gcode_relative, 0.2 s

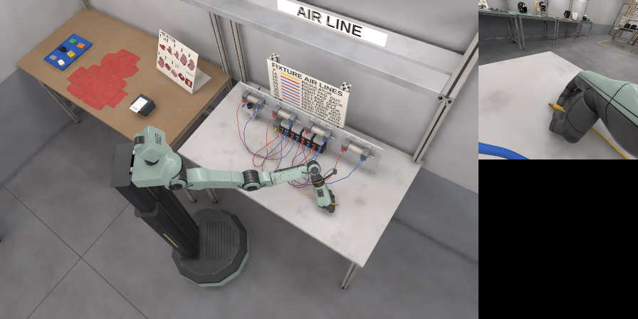R 866 -50 -3, 43 -7 -90, -15 -99 0, 2, tips 23 39 128, 24 68 131, 8 53 78, -13 50 69. Base. Camera 609 -826 1925, -12 50 -86, 99 -2 -15

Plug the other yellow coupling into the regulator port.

G91 G1 X0.0 Y-0.1 Z1.1 A0.0 B0.0 C0.0 S0.0
M100 (thumb) 0.5 1.6 -0.6
M100 (index) 0.3 -1.3 -0.9
